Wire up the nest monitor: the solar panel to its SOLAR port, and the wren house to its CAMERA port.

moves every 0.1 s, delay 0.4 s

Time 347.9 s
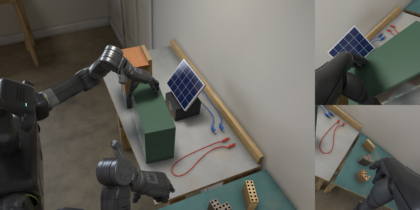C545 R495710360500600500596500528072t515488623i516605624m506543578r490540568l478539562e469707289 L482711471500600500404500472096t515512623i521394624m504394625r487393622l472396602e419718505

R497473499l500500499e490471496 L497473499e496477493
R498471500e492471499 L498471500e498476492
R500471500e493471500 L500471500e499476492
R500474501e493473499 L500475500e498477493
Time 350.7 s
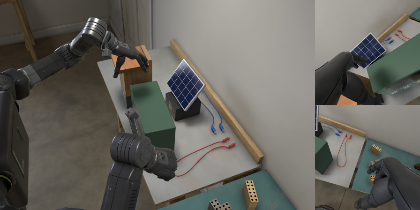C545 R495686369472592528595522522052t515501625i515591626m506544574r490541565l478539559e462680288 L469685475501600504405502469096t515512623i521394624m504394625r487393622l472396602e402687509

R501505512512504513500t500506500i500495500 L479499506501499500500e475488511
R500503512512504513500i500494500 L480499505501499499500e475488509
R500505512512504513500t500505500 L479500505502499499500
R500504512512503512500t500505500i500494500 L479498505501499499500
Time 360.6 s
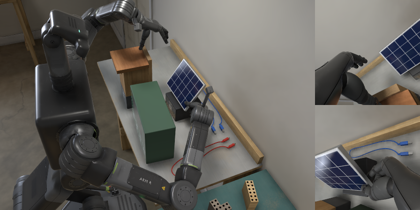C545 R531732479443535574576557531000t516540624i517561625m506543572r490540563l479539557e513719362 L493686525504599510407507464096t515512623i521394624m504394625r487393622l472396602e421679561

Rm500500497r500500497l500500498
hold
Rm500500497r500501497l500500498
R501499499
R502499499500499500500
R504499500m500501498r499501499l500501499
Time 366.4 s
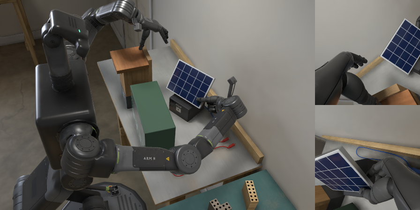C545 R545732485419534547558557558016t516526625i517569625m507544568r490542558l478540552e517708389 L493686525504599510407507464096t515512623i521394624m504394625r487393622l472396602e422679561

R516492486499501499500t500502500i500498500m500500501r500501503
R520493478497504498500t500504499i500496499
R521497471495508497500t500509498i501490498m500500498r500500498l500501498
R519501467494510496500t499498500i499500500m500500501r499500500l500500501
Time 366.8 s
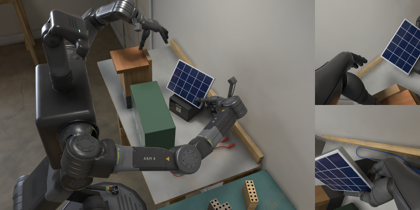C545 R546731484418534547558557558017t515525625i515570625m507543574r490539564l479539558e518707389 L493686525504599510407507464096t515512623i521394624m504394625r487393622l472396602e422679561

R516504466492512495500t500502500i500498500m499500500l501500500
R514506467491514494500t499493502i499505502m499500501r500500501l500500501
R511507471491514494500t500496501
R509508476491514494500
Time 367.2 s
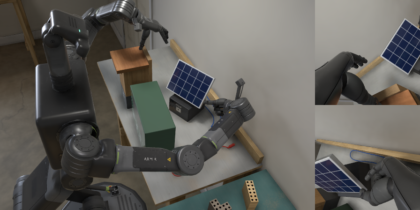C545 R555730475423539551564558551005t516533623i516563624m507543573r490540565l478539558e520705381 L493686525504599510407507464096t515512623i521394624m504394625r487393622l472396602e422679561

R507507483491514494500
R504507489491514494500
R502506494491514494500
R501507495490514494500
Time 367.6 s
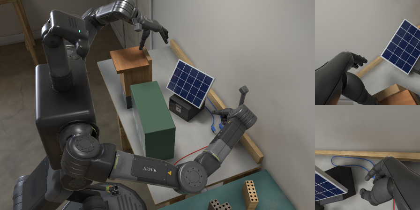C545 R561733463438552559576558529013t515528624i515567626m506543574r490540566l478539559e520705366 L493686525504599510407507464096t515512623i521394624m504394625r487393622l472396602e421679561

R501506496490514494500
R502506496491514494500
R502506497491514494500
R502506497490514494500
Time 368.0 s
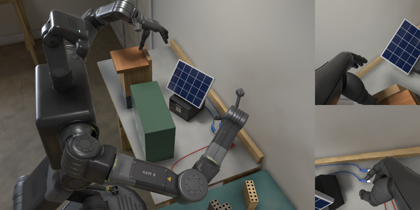C545 R564737459455565562585553505014t515527624i515567626m506543574r490540566l478539559e520703362 L493686525504599510407507464096t515512623i521394624m504394625r487393622l472396602e421679561

R501506497490514494500
R501507497491514494500
R501508498491514494500
R501507498491514494500
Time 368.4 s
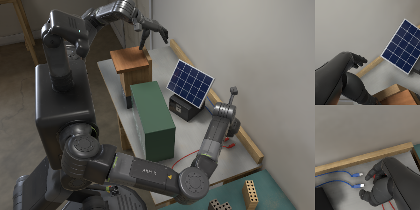C545 R566741457476578558587543478014t515527624i515567626m506543574r490540566l478539559e521701363 L493686525504599510407507464096t515512623i521394624m504394625r487393622l472396602e421679561

R501506498490514494500
R502506497490514494500
R502507498491514493500
R502508498491514493500
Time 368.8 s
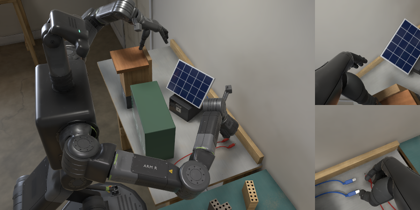C545 R567745456494586551584532455014t515527624i515567626m506543574r490540566l478539559e521700369 L493686525504599510407507464096t515512623i521394624m504394625r487393622l472396602e421679561

R501509498490514494500
R502508498490514494500e498496529
R502508499491514494500e498491530
R503507498491514494500e497489531
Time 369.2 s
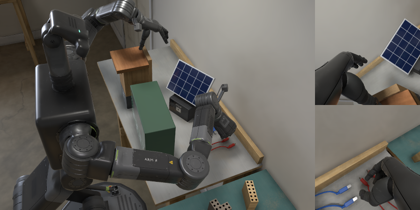C545 R569748455512592538575517436014t515527624i515567626m506543574r490540566l478539559e521700377 L493686525504599510407507464096t515512623i521394624m504394625r487393622l472396602e422679561

R502506498492512495500
R501503498494509496500e496494522
R500501498497505498500
R500499498499502499500
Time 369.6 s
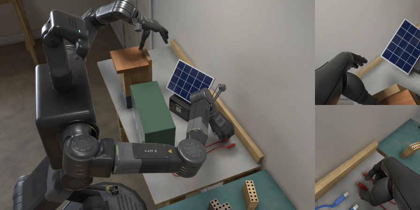C545 R570752455524594524563503422014t515527624i515567626m506543574r490540566l478539559e520697389 L493686525504599510407507464096t515512623i521394624m504394625r487393622l472396602e422679561

hold
hold
hold
R499502500
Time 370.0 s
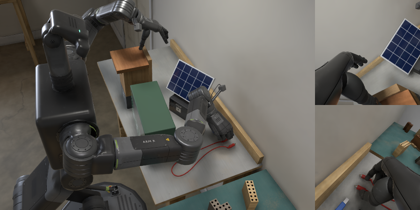C545 R571753454531594513554494416014t515527624i515567626m506543574r490540566l478539559e519696395 L493686525504599510407507464096t515512623i521394624m504394625r487393622l472396602e422679561

R500506500
R500509499
R499511499
R499513499
R499513499
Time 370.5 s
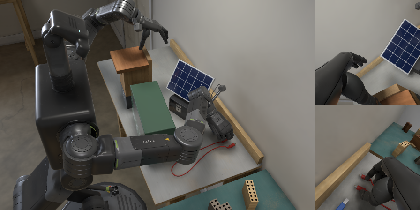C545 R571755454530594513554494416014t515527624i515567626m506543574r490540566l478539559e519696395 L493686525504599510407507464096t515512623i521394624m504394625r487393622l472396602e422679561

R500510499
R500506500
hold
Rt500499500
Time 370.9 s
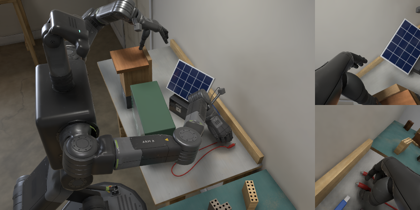C545 R571759454530594513554494416014t515527624i515567626m506543574r490540566l478539559e518699396 L493686525504599510407507464096t515512623i521394624m504394625r487393622l472396602e422679561

hold
Rt500498501
hold
R500502498i500499500
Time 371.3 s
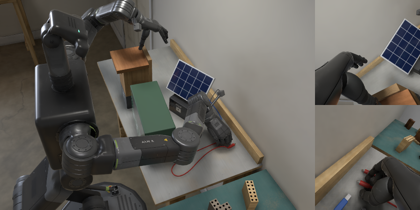C545 R571761454531594514554495416013t515528624i515567626m506543574r490540566l478539559e518700397 L493686525504599510407507464096t515512623i521394624m504394625r487393622l472396602e422679561

R500501498
R500501498t500504500i500494500
Rt500505500i500494500
Rt500506500i500493500
Rt500506500i501493500
Rt500506500i501493500
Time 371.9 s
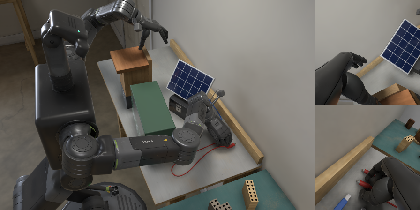C545 R571761454530594514554495416013t515527625i515566626m506543574r490540566l478539559e518700396 L493686525504599510407507464096t515512623i521394624m504394625r487393622l472396602e422679561

Rt500506499i501493499
Rt499507499i500496499
Rt500512496i502488496m500500499r500500499
Rt501522492i504479491m501500497r500500497l501500497
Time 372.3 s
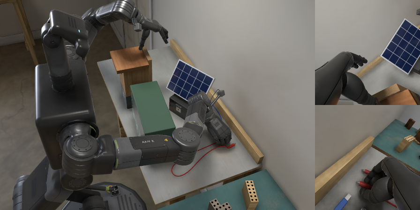C545 R571761454530594514554495416004t516532625i516558626m506543574r490540566l478539559e518700397 L493686525504599510407507464096t515512623i521394624m504394625r487393622l472396602e422679561

Rt503529487i506470485
Ri506471485m500500497r500500497
Rt503528487i506471485m500500497r500500497l501501498
Rm500500497l501501498
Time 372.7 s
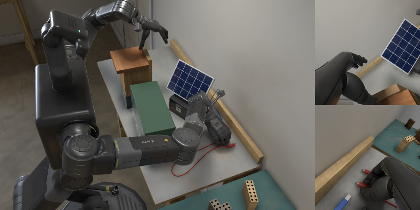C545 R571761454530594514554495416000t516534625i516556626m506543573r490540565l478539559e518700397 L493686525504599510407507464096t515512623i521394624m504394625r487393622l472396602e422679561

Rt502528488m500500497r500500497l500500498
Rm500500497r500500497l500500498
hold
Rm500500497r500501498l500501498
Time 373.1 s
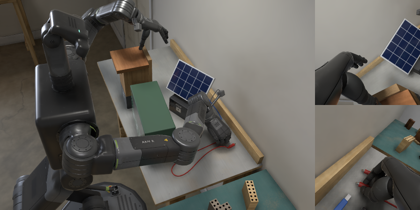C545 R571761454531594513554495416000t516536624i516555626m506544568r490540561l479540555e518700397 L493686525504599510407507464096t515512623i521394624m504394625r487393622l472396602e422679561

R499500498
R499498498
R499496498m500501498r500501498l500501499
R499492499t502527489i505474487
R498492499t501517492i503483491m500501499r499501499
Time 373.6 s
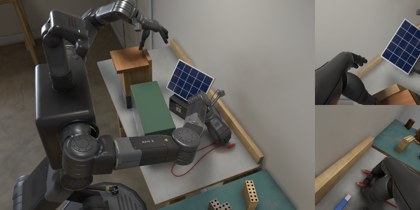C545 R571761454531594513554494416000t516536624i516554626m506544564r490541558l479541552e518700397 L493686525504599510407507464096t515512623i521394624m504394625r487393622l472396602e422679561

R499487499t501511496i502489495m500500501
R499483499t502512496i502488495r500501501l500500501
R499483498t502513495i502486494m500500502
R499485498t503515494i503485493r500500501
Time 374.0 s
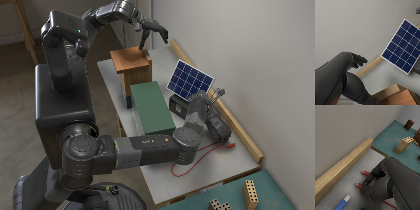C545 R571758454530594513554494416000t514542623i518548624m506545563r490542556l478542551e518698396 L493686525504599510407507464096t515512623i521394624m504394625r487393622l472396602e422679561

R500490498t503516493i503483492m500500501
Rt503517493i503482492
Rt503518492i504481491
Rt503519492i504480490m500500499
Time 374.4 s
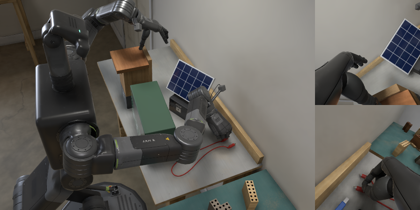C545 R571752454531594513554494416000t514542623i517548624m506545565r490542557l478542552e520695395 L493686525504599510407507464096t515512623i521394624m504394625r487393622l472396602e422679561

Rt504521491i504479489r500501499
Rt504517493i504483491
Rt503505499i500501500m500500501r500501500
Rt501478505i498524505m500499505r500499502l501499501
Rt499463504i496546503m500498508r500500504l500500502
Rt501454501i498548500m500499508r500499504l501498504
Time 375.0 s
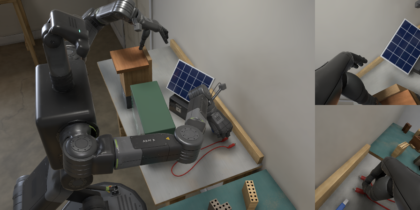C545 R571751454530594513554494416000t513542623i517547624m506545564r490543557l478542552e520694395 L493686525504599510407507464096t515512623i521394624m504394625r487393622l472396602e422679561

Rt502464496i500533496r500497505l501497504
Rt502478496i501518496m500501503r500497504l501498505
Rr500498503
Rr500500502
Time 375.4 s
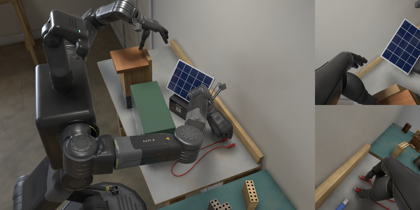C545 R571751454530594513554494416041t513510628i514587628m506543572r490542560l478541554e520694395 L493686525504599510407507464096t515512623i521394624m504394625r487393622l472396602e422679561

hold
R500500499t500506501i500495501r500501501
R500502500500499501500t500512501i500489501r500501501
R500504501501497503500t500515500i500488501
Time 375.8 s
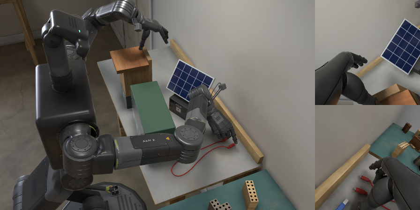C545 R571751454530594513554494416071t515488623i515605624m506544574r490539565l479539559e520694395 L493686525504599510407507464096t515512623i521394624m504394625r487393622l472396602e422679561

R500506502502495504500t500512496i500487496
R501507501502496503500t500511490i500487487
R500505501501497502500t501512484i501487483
R500502500t500510486i501490487
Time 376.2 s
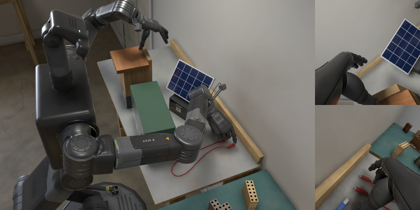C545 R571753455528595515556497417052t515501624i515593625m506544574r490540566l479539559e520695395 L493686525504599510407507464096t515512623i521394624m504394625r487393622l472396602e422679561

R500500499500499501500t501511491i502490494
Rt500511497i501490499
Rt501508499i501495500
Rt500502500i500495500
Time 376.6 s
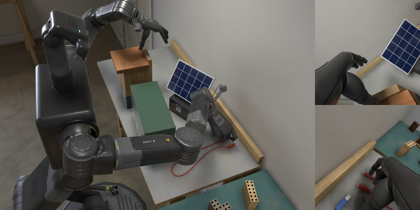C545 R572755455524596517559499419032t516514610i516578609m506544574r490540566l479539559e520696394 L493686525504599510407507464096t515512623i521394624m504394625r487393622l472396602e422679561

hold
Rt500499500
Rt500503500
Rt501504500
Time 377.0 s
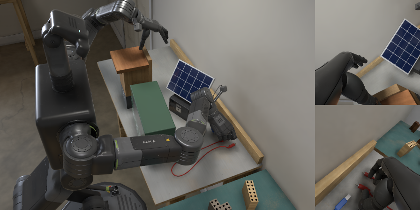C545 R572755455524596517560499420018t517524607i517569608m506544574r490540566l479539559e520696394 L493686525504599510407507464096t515512623i521394624m504394625r487393622l472396602e422679561

Rt500501499i500498499
Rt501503498i501495498m500500498r500500498l500500499
Rt500503500i500498500m499500500r499500500l500500501
R499500499500502501500t500503499i500497499m500500499r500500499l500501500
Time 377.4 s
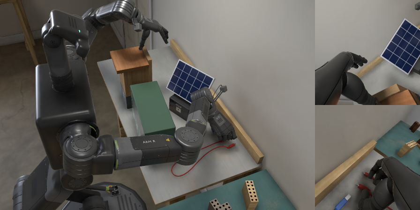C545 R572755455524596517560499420015t517525607i517567608m506544574r490540566l479539559e520696394 L493686525504599510407507464096t515512623i521394624m504394625r487393622l472396602e422679561

R499502499498504502500t500500501i500501501m500500501r500500501l500500501
R499504499497505503500t500501500i500498500
R500506499496507504500i500501501
R500507499495508505500
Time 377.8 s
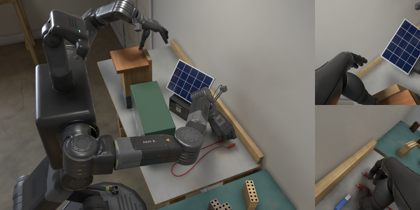C545 R572755455523596516559500419011t517528606i518564607m506544574r490540565l479539560e520696394 L493686525504599510407507464096t515512623i521394624m504394625r487393622l472396602e422679561

R500507499495508505500
R499508499497506504500t500499500
R499509499498503502500
R499511499499501501500
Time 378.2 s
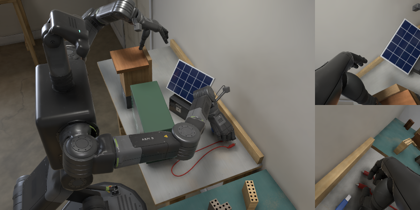C545 R572758455519598509551498414010t517529606i518564608m506544574r490540566l479539560e517697402 L493686525504599510407507464096t515512623i521394624m504394625r487393622l472396602e422679561

R500511498
R500508499
R499505499
R499502499
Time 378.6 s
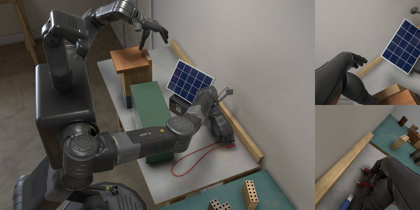C545 R571763455515599504546497411011t517529606i518565608m506544574r490540566l479539560e513699408 L493686525504599510407507464096t515512623i521394624m504394625r487393622l472396602e422679561

hold
hold
hold
R499500499
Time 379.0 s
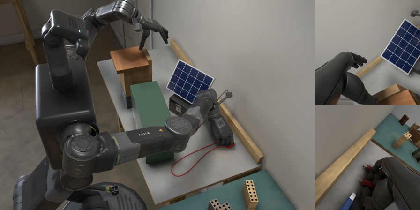C545 R571766455515599504546497411011t517529606i518565608m506544574r490540566l479539560e512700409 L493686525504599510407507464096t515512623i521394624m504394625r487393622l472396602e422679561

R499501499
hold
hold
R499500498
R499501498
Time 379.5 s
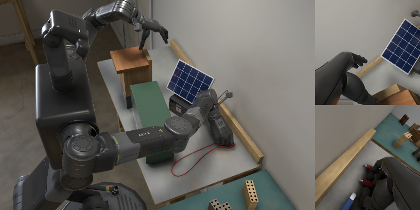C545 R571766455515599504546497411011t517529606i518565608m506544574r490540566l479539560e512700410 L493686525504599510407507464096t515512623i521394624m504394625r487393622l472396602e422679561

hold
R499501499t500500501
hold
hold
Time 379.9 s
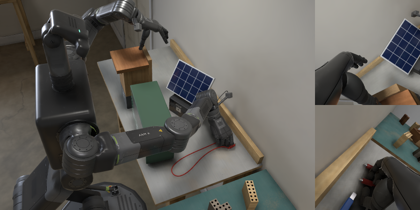C545 R571766455515599505546497411011t517529606i518565608m506544574r490540566l479539560e512700409 L493686525504599510407507464096t515512623i521394624m504394625r487393622l472396602e422679561

Rt500500502
hold
Rt500504501i500495500
R500501498t500504500
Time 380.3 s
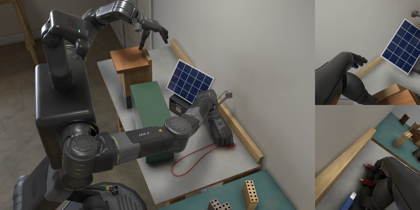C545 R571766455515599505546497411010t518529606i518565608m506544574r490540566l479539560e512700410 L493686525504599510407507464096t515512623i521394624m504394625r487393622l472396602e422679561

Rt500504500i501495500
Rt500503500i501495500
Ri501495500
Rt500500501i500499500
Rt500500499i500498498m500500499r500500499l500500499
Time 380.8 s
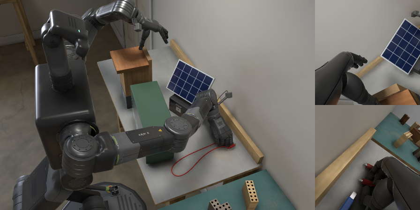C545 R571766455515599505546497411004t518533606i518560608m506544574r490540566l479539560e512700410 L493686525504599510407507464096t515512623i521394624m504394625r487393622l472396602e422679561

Rt500503498i500497497m500500497r500500497l501500497
hold
Rt500504499i501496499m500500497r500500497
Rm500500497r500500497l501500497
